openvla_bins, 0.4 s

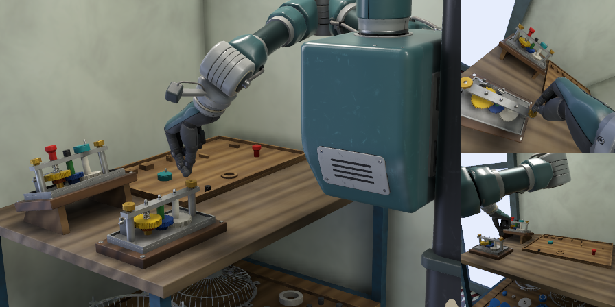R -82 31 1393, 3 96 27, -69 -17 71, 0, tips 8 51 121, 18 42 121, 6 45 68, -10 42 59, -21 41 53. Camera 518, -3 -96 -27

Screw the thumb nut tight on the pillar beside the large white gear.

132 129 127 126 88 116 44 127 112 129 126 143 129 128 127 133 128 126 132 128 127 132
